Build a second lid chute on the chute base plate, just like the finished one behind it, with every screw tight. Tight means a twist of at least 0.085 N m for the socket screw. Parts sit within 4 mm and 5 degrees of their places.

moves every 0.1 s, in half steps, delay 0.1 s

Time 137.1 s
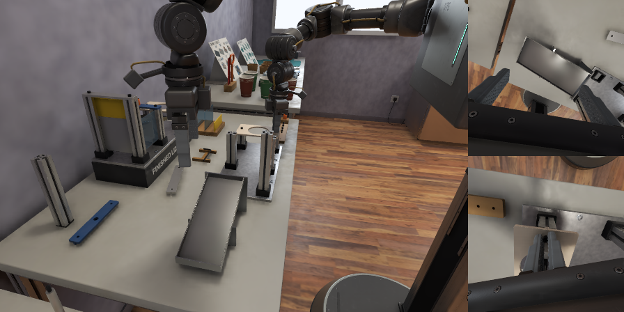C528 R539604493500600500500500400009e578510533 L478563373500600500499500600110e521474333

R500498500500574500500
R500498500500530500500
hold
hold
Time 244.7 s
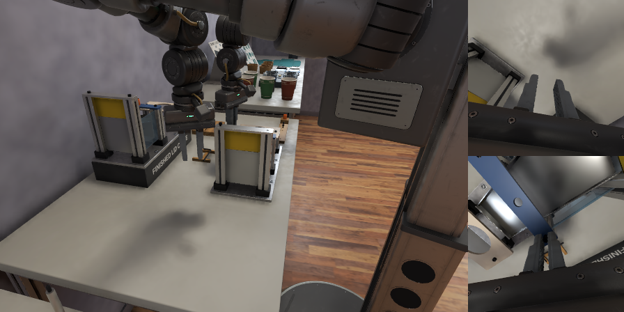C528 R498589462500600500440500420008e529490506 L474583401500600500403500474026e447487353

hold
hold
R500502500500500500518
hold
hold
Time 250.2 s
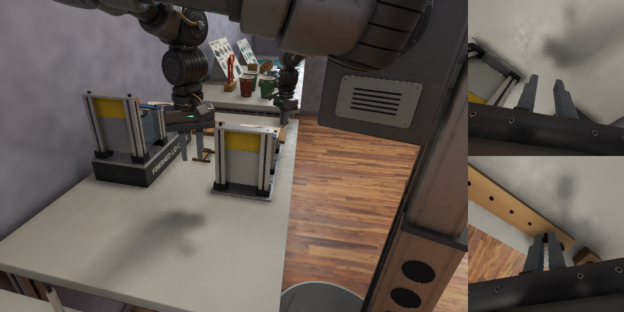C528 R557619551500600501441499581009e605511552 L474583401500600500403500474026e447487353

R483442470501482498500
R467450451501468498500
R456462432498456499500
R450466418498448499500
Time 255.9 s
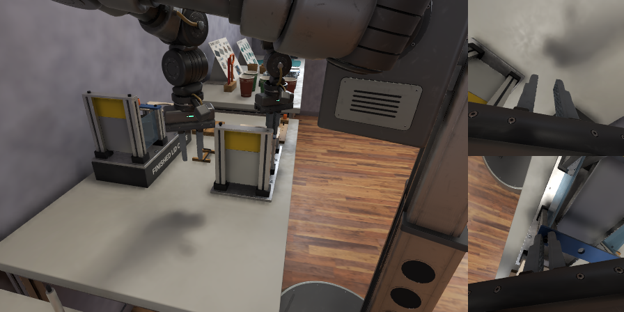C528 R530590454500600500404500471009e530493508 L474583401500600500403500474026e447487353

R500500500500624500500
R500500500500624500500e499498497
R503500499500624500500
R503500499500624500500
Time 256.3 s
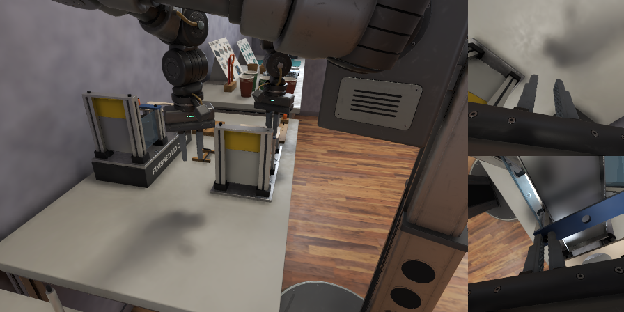C528 R530590454500600500417500556009e530493508 L474583401500600500403500474026e447487353

R500500500500624500500e499498497
R500500500500624500500
R500500500500626500500
R501500498500624500500e499496502
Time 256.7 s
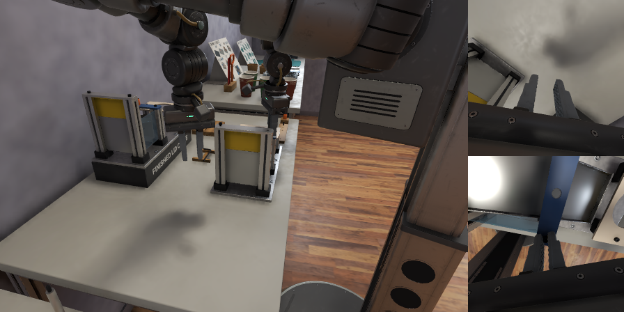C528 R530590454500600500491500600009e529493508 L474583401500600500403500474026e447487353

R500500500500624500500
R500500500500626500500
R500500500500624500500
R500500500500622500500e499496497
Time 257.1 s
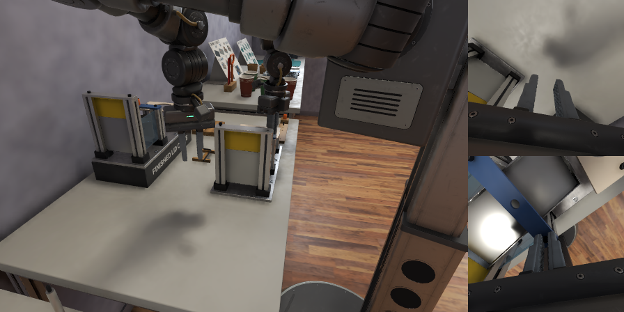C528 R530590454500600500572500569009e529493508 L474583401500600500403500474026e447487353

R500500500500624500500
R501500498500624500500
R501500498500624500500
R500500500500624500500e500498500
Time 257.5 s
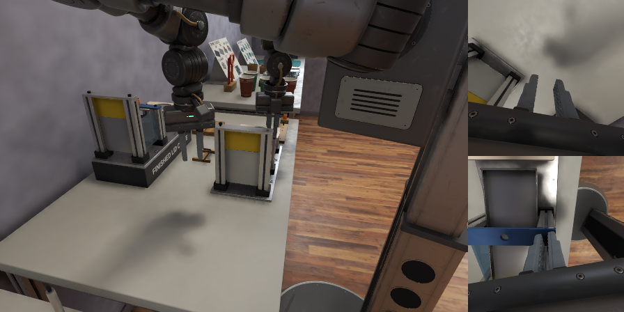C528 R530590454500600500599500488009e529493508 L474583401500600500403500474026e447487353

R500500500500624500500
R500500500500624500500
R500500500500616500500e500498500
R502500501498574499500
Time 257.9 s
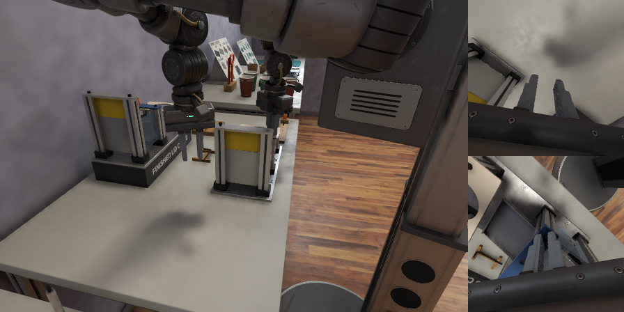C528 R530590454500600500553500415009e529493508 L474583401500600500403500474026e447487353

R502500501500530500500
R501498498500506500500
hold
R500500500
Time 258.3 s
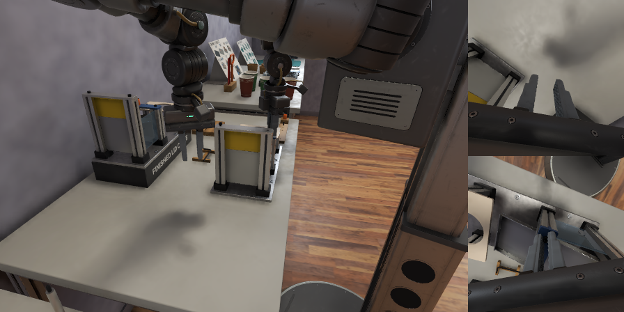C528 R530590454500600500533500406009e529492508 L474583401500600500403500474026e447487353

R500500500500492500511
R500500500500452500500
R500500500500406500500
R500500500500382500500e499500497
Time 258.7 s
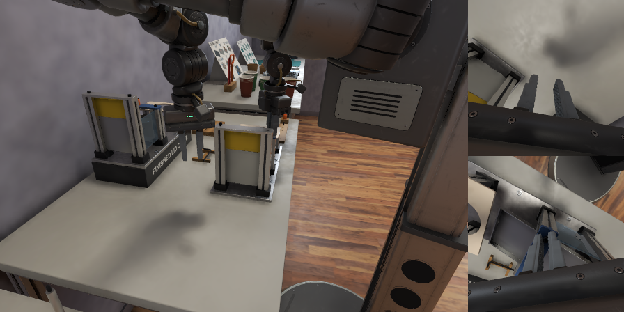C528 R530590454500600500553500415017e529493508 L474583401500600500403500474026e447487353

R500500500500378500500
R500500500500376500500
R500500500500376500500e500498500
R500500500500378500500
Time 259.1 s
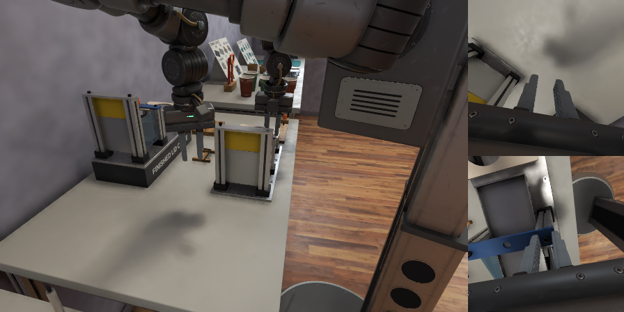C528 R530590454500600500599500487020e529493508 L474583401500600500403500474026e447487353

R500500500500376500500
R500500500500376500500
R500500500500376500500e499498497
R500500500500376500500
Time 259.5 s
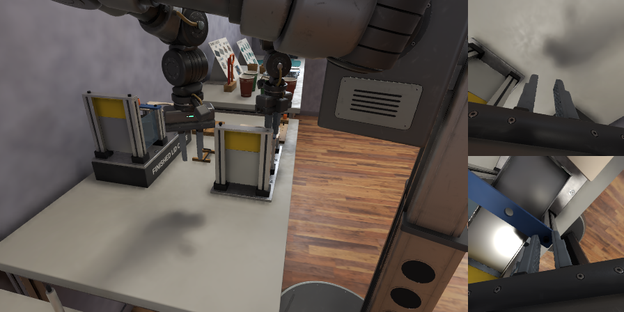C528 R530590454500600500573500568020e529493508 L474583401500600500403500474026e447487353

R500500500500376500500
R500498500500378500500e500498500
R500500500500376500500
R500500500500376500500
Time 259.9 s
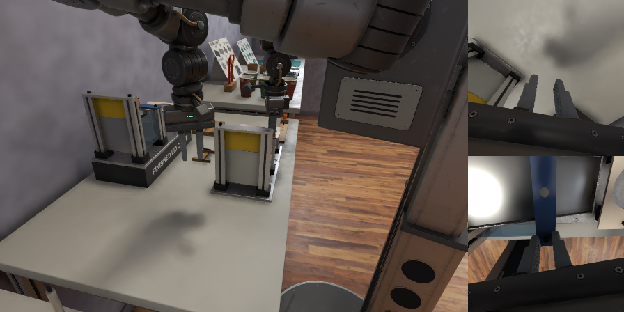C528 R530590454500600500493500600020e529493508 L474583401500600500403500474026e447487353

R503500499500378500500e500500500
R502500501500378500500
R500500500500376500500
R500500500498376499500e502500501
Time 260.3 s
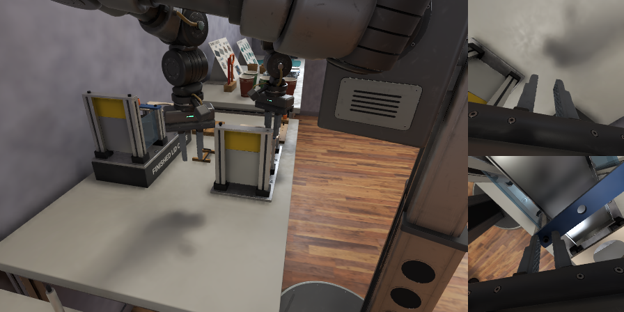C528 R530590454500600501419500558020e529493508 L474583401500600500403500474026e447487353

R500500500498376499500
R500500500500376500500
R500500500500378500500
R500498500500378500500e499496497
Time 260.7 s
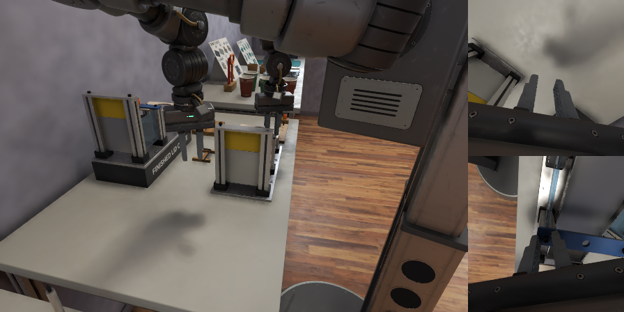C528 R530590454500600500403500474020e529493508 L474583401500600500403500474026e447487353

R500498500500376500500
R500500500500376500500
R501500498500386500480
R500500500500426500500
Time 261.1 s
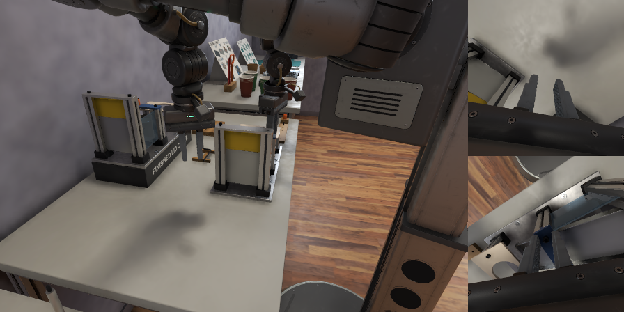C528 R530590454500600500458500409020e529493508 L474583401500600500403500474026e447487353

R500500500500470500500
hold
R500500500500508500500
R500500500500550500500e499494497
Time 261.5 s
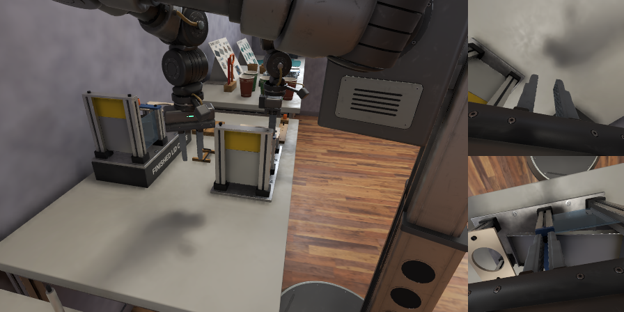C528 R530590454500600500479500402009e529494508 L474583401500600500403500474026e447487353

R500500500500594500500
R500500500500618500500
R500500500500624500500
R500500500500624500500e499496497
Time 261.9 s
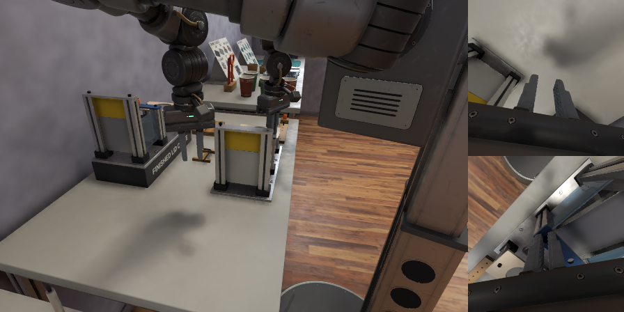C528 R530590454500600500424500435009e529493508 L474583401500600500403500474026e447487353

R500500500500624500500
R500500500500624500500
R500500500500626500500
R502500501500624500500e499494497
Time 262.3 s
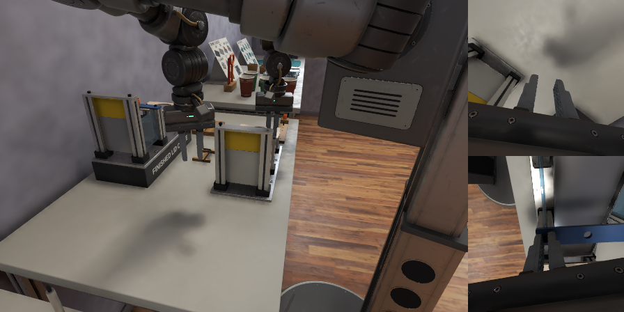C528 R530590454500600500402500519009e529493508 L474583401500600500403500474026e447487353

R503500499500624500500
R501500498500624500500
R500500500500624500500
R500500500500624500500
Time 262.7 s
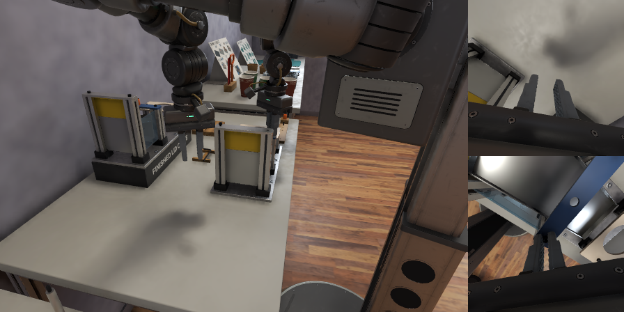C528 R530590454500600500453500588009e529493508 L474583401500600500403500474026e447487353

R500500500500624500500e499496497
R500500500500626500500
R500500500500624500500
R501500498500624500500
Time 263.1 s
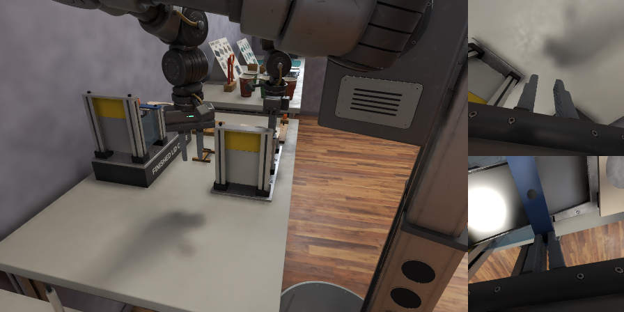C528 R530590454500600500539500592009e529493508 L474583401500600500403500474026e447487353

R500500500500624500500e499496497
R500500500500624500500
R500500500500624500500
R501500498500624500500
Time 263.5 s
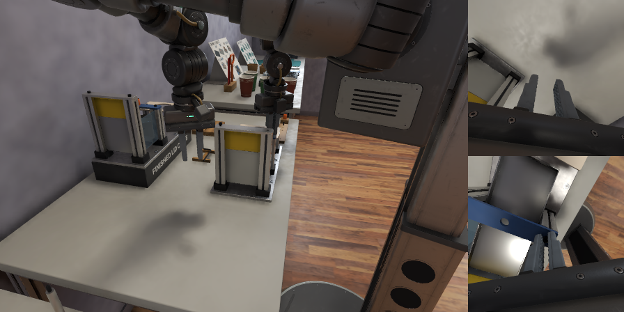C528 R530590454500600500596500528009e529492508 L474583401500600500403500474026e447487353

R500500500500624500500e499496497
R500500500500624500500
R500498500500624500500
R500498500500624500500
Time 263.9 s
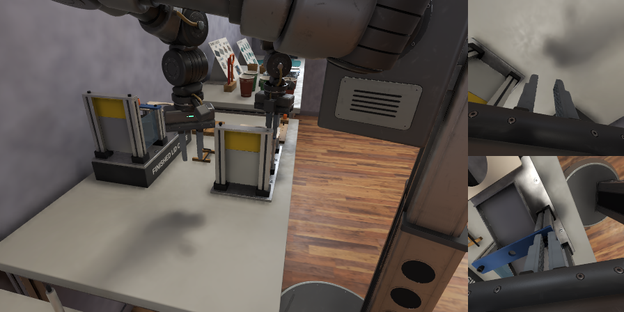C528 R530590454500600500582500443009e529492508 L474583401500600500403500474026e447487353

R500500500500616500500e500500500
R500500500500576500500
R501498498500530500500
hold
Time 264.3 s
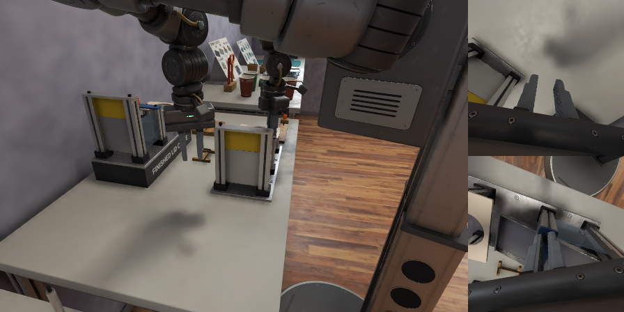C528 R530590454500600500530500405009e529493508 L474583401500600500403500474026e447487353

hold
R500500500500450500512
R500502500500400500500e500498504
R500500500500378500500
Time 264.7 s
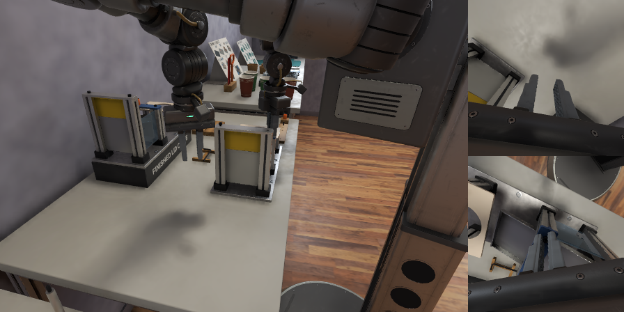C528 R530590454500600501550500413013e529493507 L474583401500600500403500474026e447487353

R500500500500376500500
R500500500500376500500
R500500500500376500500e501496503
R500500500500376500500
